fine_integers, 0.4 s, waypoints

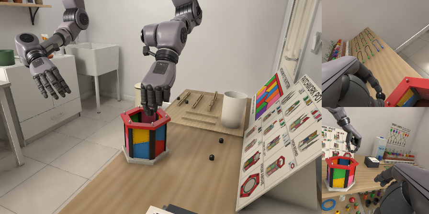R 349 12 182, -16 43 -89, 63 73 24, 96, tips 15 -12 123, 26 105 124, 5 106 125, -16 106 122, -40 102 103. L 375 365 186, 0 0 -100, -100 0 0, 4, tips 15 -32 124, 21 -58 125, 5 -45 64, -12 -42 57, -28 -39 52. Base. Camera 865 594 426, -85 -35 -39, -39 92 2
34940,1229,18249,-9037,-26346,-5277,9600,1506,-1202,12308,2592,10546,12443,500,10622,12529,-1610,10622,12173,-3973,10205,10317,37515,36533,18618,22228,-22176,2,385,1478,-3218,12410,2136,-5753,12542,500,-4453,6440,-1166,-4191,5715,-2751,-3915,5201,0,0,0

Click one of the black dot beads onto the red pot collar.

34939,1217,18250,-9038,-26347,-5275,9600,1500,-1194,12310,2592,10539,12445,500,10616,12531,-1610,10615,12175,-3972,10200,10320,37378,36664,17723,22330,-22269,-167,0,1651,-3895,12227,2139,-5085,12323,500,-4462,6442,-1144,-4116,5791,-2720,-3883,5227,-10,-1,0
